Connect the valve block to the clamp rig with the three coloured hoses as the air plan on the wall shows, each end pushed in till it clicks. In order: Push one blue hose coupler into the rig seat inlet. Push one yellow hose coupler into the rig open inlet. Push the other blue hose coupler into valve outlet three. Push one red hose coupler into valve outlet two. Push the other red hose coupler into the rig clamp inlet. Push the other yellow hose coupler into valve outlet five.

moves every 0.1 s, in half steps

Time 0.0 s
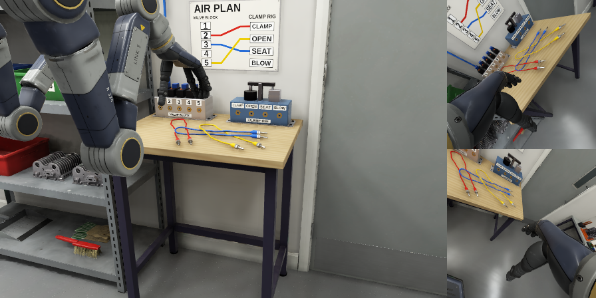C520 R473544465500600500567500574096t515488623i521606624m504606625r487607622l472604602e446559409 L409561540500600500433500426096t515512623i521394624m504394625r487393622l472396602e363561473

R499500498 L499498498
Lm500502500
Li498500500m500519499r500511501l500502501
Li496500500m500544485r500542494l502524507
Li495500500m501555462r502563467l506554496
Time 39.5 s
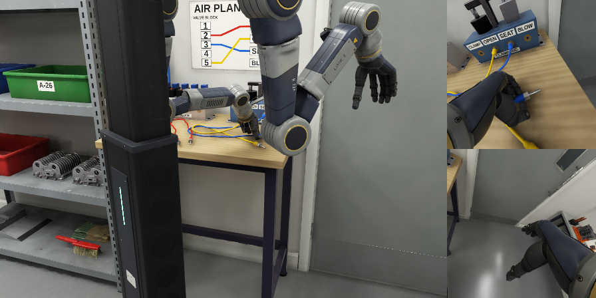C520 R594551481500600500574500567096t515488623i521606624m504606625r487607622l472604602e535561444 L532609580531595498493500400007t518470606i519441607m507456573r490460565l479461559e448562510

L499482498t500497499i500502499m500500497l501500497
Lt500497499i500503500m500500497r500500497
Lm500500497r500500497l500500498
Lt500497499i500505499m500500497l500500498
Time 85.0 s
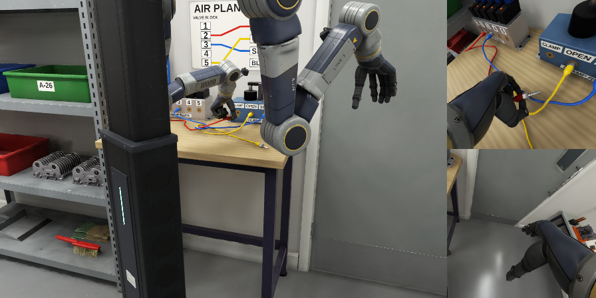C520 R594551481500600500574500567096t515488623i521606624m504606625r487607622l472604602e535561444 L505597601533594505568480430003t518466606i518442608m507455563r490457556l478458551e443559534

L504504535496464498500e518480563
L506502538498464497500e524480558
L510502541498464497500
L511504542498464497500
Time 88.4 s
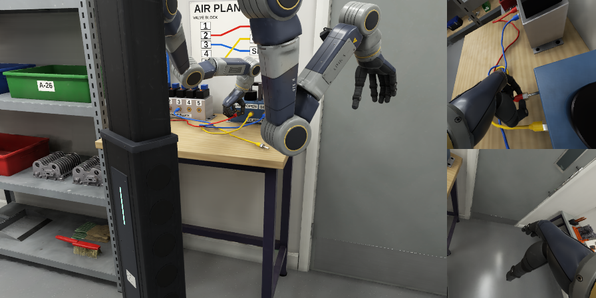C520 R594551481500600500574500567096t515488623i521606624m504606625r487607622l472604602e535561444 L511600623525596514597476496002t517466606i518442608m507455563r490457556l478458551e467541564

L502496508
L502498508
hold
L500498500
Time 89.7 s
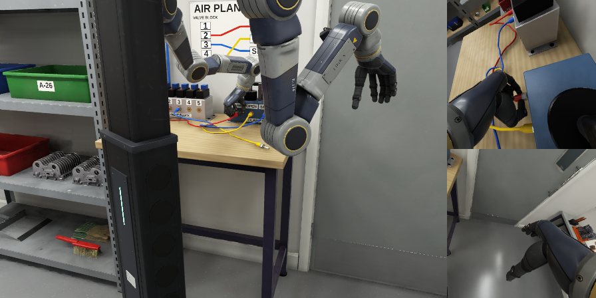C520 R594551481500600500574500567096t515488623i521606624m504606625r487607622l472604602e535561444 L512600628524596513597476497002t515465605i518441608m507455563r490457556l478458551e472537566

L510496522503500501500
L512496525
L511494523502500499500
L509494520
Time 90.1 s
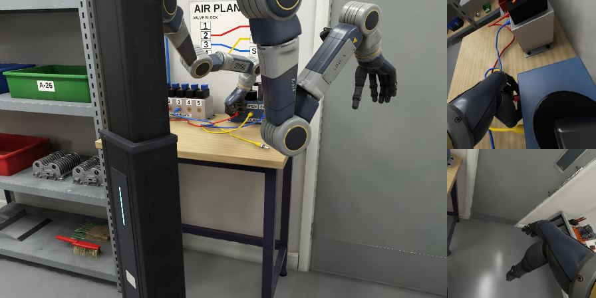C520 R594551481500600500574500567096t515488623i521606624m504606625r487607622l472604602e535561444 L513600631523596514597477497001t514465605i518441608m507455563r490457556l478458551e475533568

hold
L508494514
hold
hold
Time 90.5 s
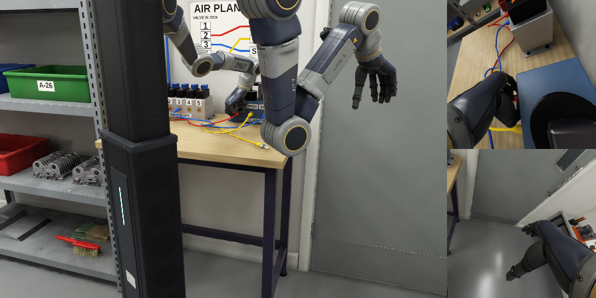C520 R594551481500600500574500567096t515488623i521606624m504606625r487607622l472604602e535561444 L514600632524596514597477497001t513464604i518441608m507455563r490457556l478458551e476532568

L506494506
L502494499
L499496491
L498496485
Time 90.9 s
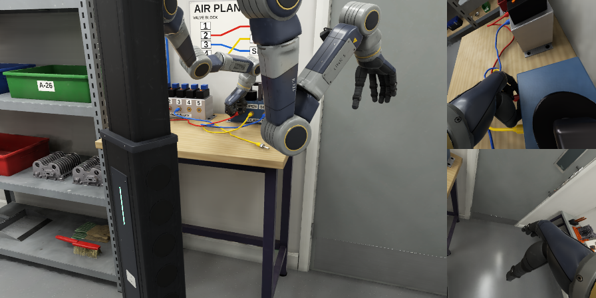C520 R594551481500600500574500567096t515488623i521606624m504606625r487607622l472604602e535561444 L513600631524596515597476497001t514464605i518441608m507455563r490457556l478458551e474535567

hold
hold
hold
Lt502489494i502513493
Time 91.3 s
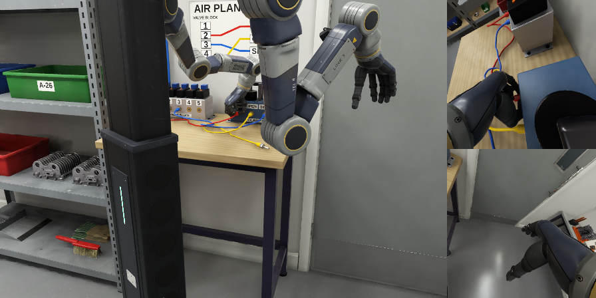C520 R594551482500600500574500567096t515488623i521606624m504606625r487607622l472604602e535561444 L513600631524596515597476496001t515465605i518441608m507455563r490457556l478458551e473536567

L499496491t499500500i500501500
L500496493t500501500i500499500
L500494493t500503499i500498499
L498478489t500504501i500498499
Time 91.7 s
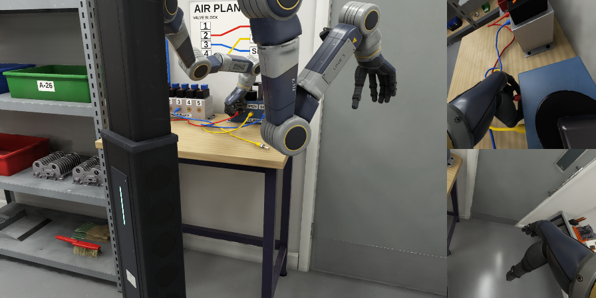C520 R594551481500600500574500567096t515488623i521606624m504606625r487607622l472604602e535561444 L513599631524596514597476496005t515466605i518438609m507455563r490457556l478458551e473535567

L497460488500502500500t500508501i499493499m500501503r500501502l500501501
L494452482501510502500t502506501i500495498m500501507r500503503l501503503
L489456474501518502500i500497498m500502507r500502506l500501504
L487464466504526502500i500500499m499500506r500501504l501501503
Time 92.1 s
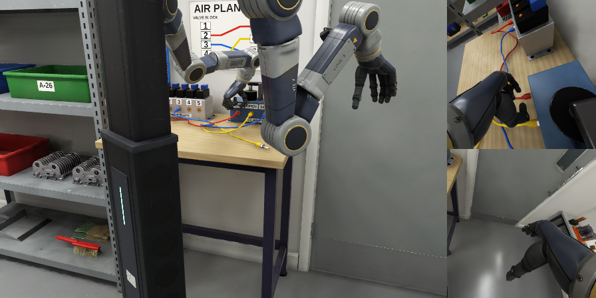C520 R594551481500600500574500567096t515488623i521606624m504606625r487607622l472604602e535561444 L512590627525596513597477489015t516474606i517431608m507457569r490460559l478460553e467539566

L489470462504534502500i500501500m499500505l501500506
L493476460502536503500r500499504
L497482460502536503500m500500502e465518483
L501488458504538502500r500500502l500500501e467518482
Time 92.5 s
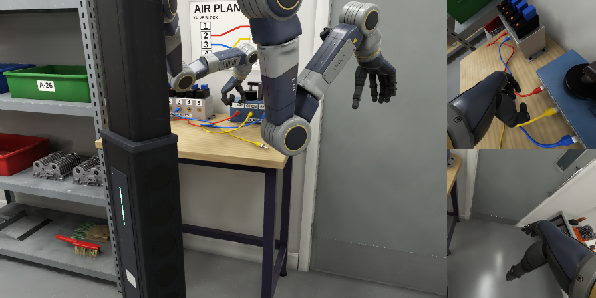C520 R594551481500600500574500567096t515488623i521606624m504606625r487607622l472604602e535561444 L511585618526596509591479463014t517474606i517432608m506457574r490459564l479461559e459544561

L504490459504536502500r500500502e470518480
L505490460504536502500r500501501
L507490464504536502500
L507492464503536501500
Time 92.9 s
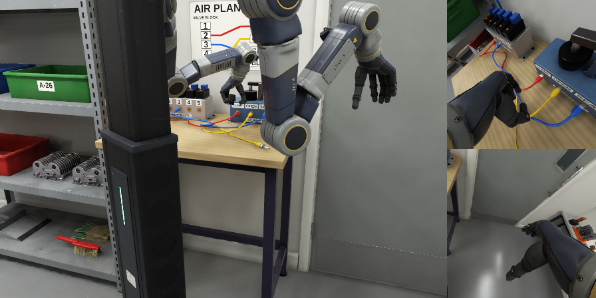C520 R594551481500600500574500567096t515488623i521606624m504606625r487607622l472604602e535561444 L512583610526597504577482438014t517474606i517432608m506457574r490460566l478461559e452549557

L507496464503536501500
L508496463504536500500
L508496463504536500500
L508496465504536500500e475510480
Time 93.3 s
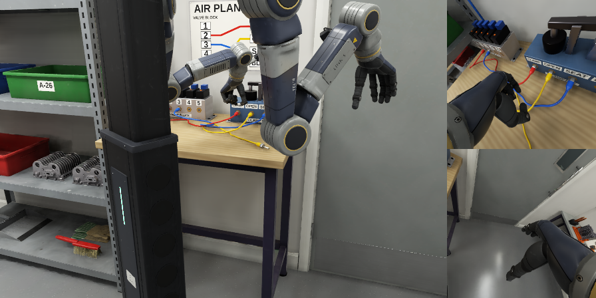C520 R594551481500600500574500567096t515488623i521606624m504606625r487607622l472604602e535561444 L514582602526597500557485419014t517474606i517432608m506457574r490460566l478461559e447552550

L509498467504536500500
L508498465504538500500
L506496466504538500500
L506496466503536498500
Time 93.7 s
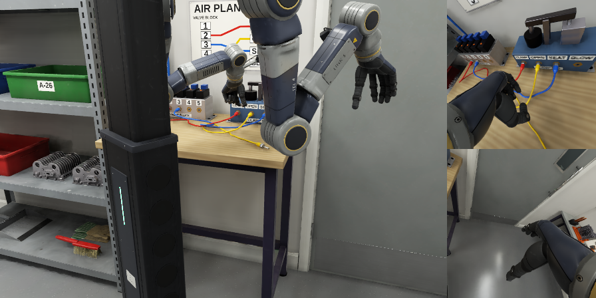C520 R594551481500600500574500567096t515488623i521606624m504606625r487607622l472604602e535561444 L516582594525597496531488406014t517474606i517432608m506457574r490460566l478461559e442555544

L509498467503536498500e479508475
L510498466503536498500e478504478
L509498464503536498500e480506474
L509500464503536498500e479506473
